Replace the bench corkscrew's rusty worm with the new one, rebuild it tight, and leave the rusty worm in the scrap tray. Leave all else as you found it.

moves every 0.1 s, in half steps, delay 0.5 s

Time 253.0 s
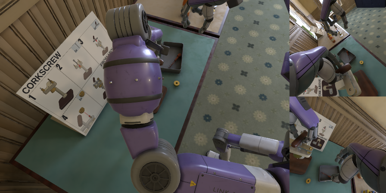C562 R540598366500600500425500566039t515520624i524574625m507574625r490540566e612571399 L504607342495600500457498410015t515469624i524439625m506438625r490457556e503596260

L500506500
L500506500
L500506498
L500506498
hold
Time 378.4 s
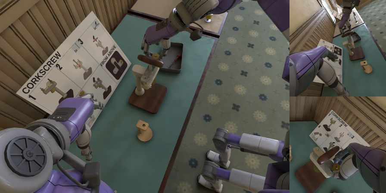C562 R508616353500600500401500514020t515529624i524565626m506564625r490540565e593579395 L468594280500600500495500400096t515512623i524395624m506394625r490460566e506593219

R500502500500586500500
R500502500500588498500r500501497
R500502498500578498500t501513497i499492498m499493498r500500499
R500502498502542500500t500503499i500498499m500499499r500500501
R500502500502514500500t500499500i500501500m500501500
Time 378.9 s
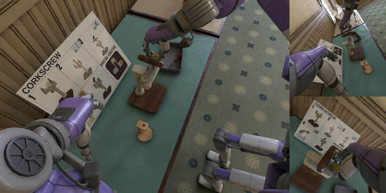C562 R508617353500600500418500557019t515530624i524564626m507563625r490540560e586574389 L468594280500600500495500400096t515512623i524395624m506394625r490460566e506592219

Rt500499500i500502500m500502500
Rt500499500i499502500m500502500
Rt500498500i499502500m500503500
Rt500494500i500506500m500506500r500500502
Ri500505500r500499504
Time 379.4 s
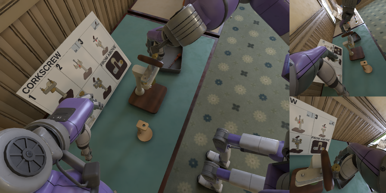C562 R508617353499600500457499590021t515528624i524564626m506564625r490541559e576571380 L468594280500600500495500400096t515512623i524395624m506394625r490460566e506592219

Rt500498500r500500505
Rr500500504
R500500500500488500500
R500500500500456500500
R500500500500428500500r500500501
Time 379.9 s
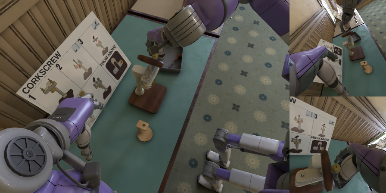C562 R508617353500600500457500590033t515522624i524571626m506570625r490540561e576571380 L468594280500600500495500400096t515512623i524395624m506394625r490460566e506592219

R501498502500414500500e557514551
R501498502500412500500
R500498500498414500500
R498498500498426500500
R500498502500458502500
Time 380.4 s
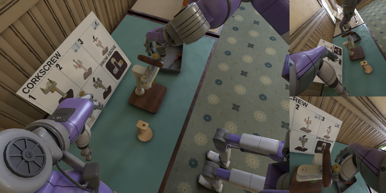C562 R508617353500600500433500574034t515523624i524571626m506571625r490540566e581572385 L468594280500600500495500400096t515512623i524395624m506394625r490460566e506592219

hold
hold
hold
hold
hold
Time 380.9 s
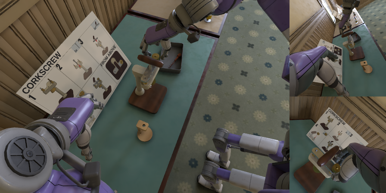C562 R508617353500600501401500515034t515523624i524571626m506571625r490540566e592578394 L468594280500600500495500400096t515512623i524395624m506394625r490460566e506593219

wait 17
Ri500499500m500499500
Rt500504500i500494500m500495500
Rm500495500
Rt500504500i500494500m500495500
Rt500504500i500494500m500495500
Ri500499500m500495500
Rt500501500i500497499m500499499
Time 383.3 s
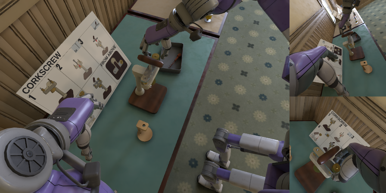C562 R508617353500600500401500515031t515524624i524569626m506570625r490540566e593579395 L468594280500600500495500400096t515512623i524395624m506394625r490460566e506593219

Rt501508498i499494498m500496498r500500499
Rt502516495i498490497m500492496r500500497
Rt502521493i498488496m499490496
Rt502519494r500500497
R500500500500522500500t502520494i498487496m499490496r500500497
R500500500500558500500r500500497
R499500498500580500500t502516495i498489497m500493497r500500497
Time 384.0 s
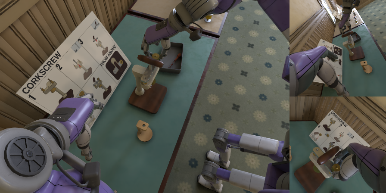C562 R508617353500600500401500515021t515528624i524564626m506564625r490540565e593579394 L468594280500600500495500400096t515512623i524395624m506394625r490460566e506593219

R499500498500586500500t503514496i498490497m501494498r500501497e450464452
R498500500500588500500t504517495i498489497m501493498r500501497
R500500500500586500500t504518495m500492497
R500500500502564499500t502509498i499495499m500496499r500499500
R500500500502528499500t499500500i500501500m499500500r500499502
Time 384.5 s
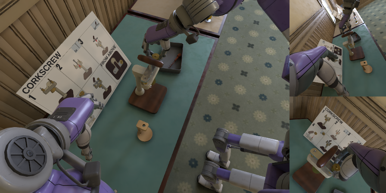C562 R508617353500600500409500541019t514529624i524564626m505563625r490540560e587575390 L468594280500600500495500400096t515512623i524395624m506394625r490460566e506593219

Rt500499500m500501500
Rt500499500i500502500m500502500
Rt500498500i500502500m500502500
Rt500497500i500503500m500503500
Rt501495500i500506500m500505500r500500503
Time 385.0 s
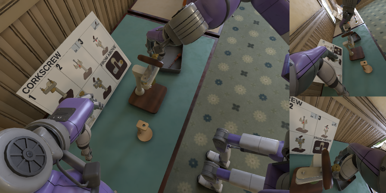C562 R508617353500600500456500590020t513528624i524563626m506563625r490541558e576570379 L468594280500600500495500400096t515512623i524395624m506394625r490460566e506593219

Rt502497500m500505500r500500505
Rr500500505
hold
R498500500500478500500r500500502
R498500500500442500500
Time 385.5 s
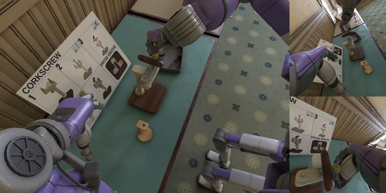C562 R508617353500600500457500590029t513524624i524568626m506568625r490540560e576570379 L468594280500600500495500400096t515512623i524395624m506394625r490460566e506593219

R502500500498420500500
R502500500498414500500
R500500500500414500500
R500498500500412502500
R502498500498436501500e536520528
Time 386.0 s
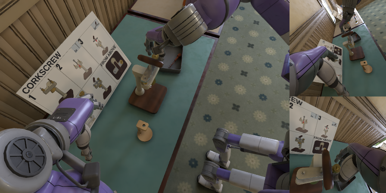C562 R508617352500600501440500580034t515522624i524572626m506571625r490540565e580571383 L468594280500600500495500400096t515512623i524395624m506394625r490460566e506593219

R501500502500470502500
hold
hold
hold
hold
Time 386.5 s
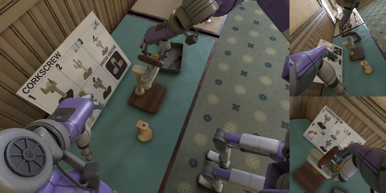C562 R508617353500600500401500517034t515522624i524572626m506571625r490540566e592578394 L468594280500600500495500400096t515512623i524395624m506394625r490460566e506593219

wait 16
Rt500502500i500496499m501498500
Rt500505500i500493499m501495500
Rm500495500
Rt500504500i500496500m500495500
Rt500504500i500496500m500495500
Rt500504500m500495500
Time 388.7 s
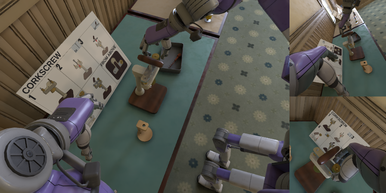C562 R508617353499600501401499514034t515523624i524571626m506571625r490540566e593578394 L468594280500600500495500400096t515512623i524395624m506394625r490460566e506593219

Rt500502499i499499500m500498499
R500500500t501511497i499496499m499495497r500500498
Rt502518494i498492497m499491496r500500497
Rt502521494i498490497m499490496r500500497
R500500500500504500500t502521494m500490496r500500497
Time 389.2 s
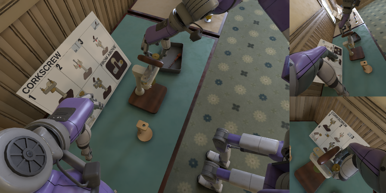C562 R508616353499600501401499514021t515528624i524564625m507564626r490540566e593578394 L468594280500600500495500400096t515512623i524395624m506394625r490460566e506593219

R500500500498532500500i499490497r500500497
R498500500499566498500r500500497
R498500500500584498500t501520493r500501497
R500502500502586500500
R500502498502586500500
R500502498500584500500t502516495i498493498m500492497r500501499
R500502498500556500500t501506499i499497499m500497499r500500499
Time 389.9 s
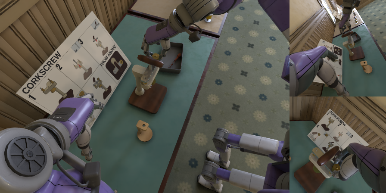C562 R508617353500600499405500531018t515530624i524563625m506563625r490540560e589576392 L468594280500600500495500400096t515512623i524395624m506394625r490460566e505593219

R500502500502520499500t500499500i500501500m500499500r500500501
R502502500t501499500m500501500r500499501
Rt501498500i500502500m500501500
Rt500498500i500502500m500502500
Rt500495500i500505500m500505500r500500501
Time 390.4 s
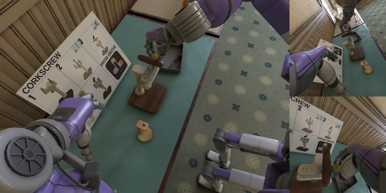C562 R508617352499600500453500589019t513530624i524563625m506564625r490542558e577571380 L468594280500600500495500400096t515512623i524395624m506394625r490460566e505593219

Rt501495500i500506500m500505500r500500504
Ri499504500r500499505
Rr500499505
R500500500500496500500
R500500500500468500500r500500502
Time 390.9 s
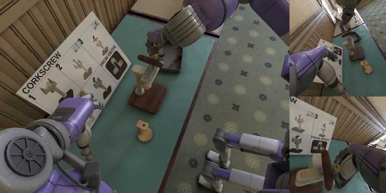C562 R508617352500600501457500590027t514526624i525567625m506568626r490541559e576571379 L468594280500600500495500400096t515512623i524395624m506394625r490460566e505593219

R500500500498434500500e545504544
R501500502498418500500
R500500502500414500500
R500500502500412500500
R500498502500418502500
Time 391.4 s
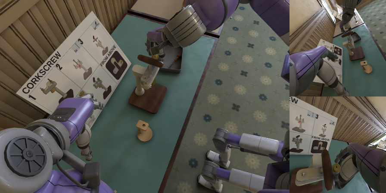C562 R508617352500600501448500585034t515522624i524571625m506571626r490540565e578571381 L468594280500600500495500400096t515512623i524395624m506394625r490460566e505593219

R500500502500446502500
R500500502498478501500
hold
hold
hold
